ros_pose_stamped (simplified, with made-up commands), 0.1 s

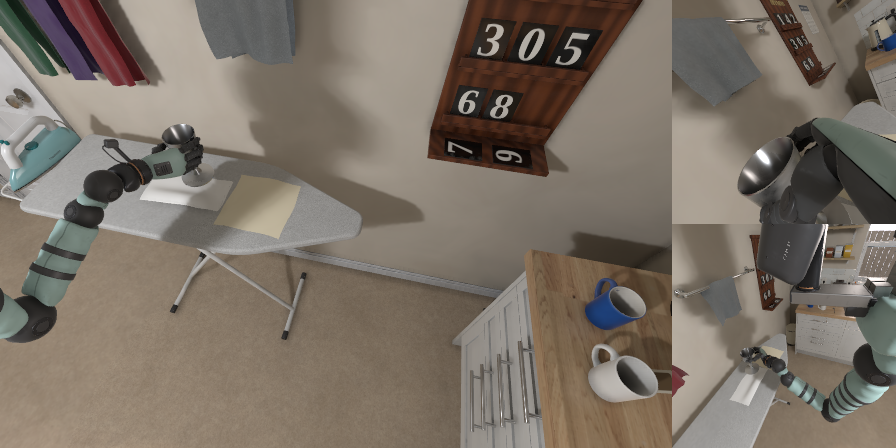R 537 -196 187, 93 16 -35, 17 -99 0, 74, tips 15 6 125, 25 96 126, 5 93 125, -15 89 121, -37 89 109. Base. Camera -134 -695 823, 57 5 -82, 9 -100 0
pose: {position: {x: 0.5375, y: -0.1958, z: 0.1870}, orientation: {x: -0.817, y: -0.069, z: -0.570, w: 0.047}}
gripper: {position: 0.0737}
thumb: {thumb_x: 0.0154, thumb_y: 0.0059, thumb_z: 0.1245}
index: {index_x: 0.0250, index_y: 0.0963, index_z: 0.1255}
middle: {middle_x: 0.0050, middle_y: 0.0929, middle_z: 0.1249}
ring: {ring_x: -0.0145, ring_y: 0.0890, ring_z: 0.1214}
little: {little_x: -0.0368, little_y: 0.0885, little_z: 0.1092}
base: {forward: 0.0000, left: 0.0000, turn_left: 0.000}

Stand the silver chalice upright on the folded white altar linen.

pose: {position: {x: 0.5378, y: -0.1970, z: 0.1883}, orientation: {x: -0.817, y: -0.070, z: -0.571, w: 0.047}}
gripper: {position: 0.0589}
thumb: {thumb_x: 0.0176, thumb_y: 0.0289, thumb_z: 0.1225}
index: {index_x: 0.0240, index_y: 0.0824, index_z: 0.1265}
middle: {middle_x: 0.0050, middle_y: 0.0841, middle_z: 0.1243}
ring: {ring_x: -0.0146, ring_y: 0.0888, ring_z: 0.1214}
little: {little_x: -0.0372, little_y: 0.0885, little_z: 0.1096}
base: {forward: -0.0047, left: 0.0196, turn_left: 0.027}
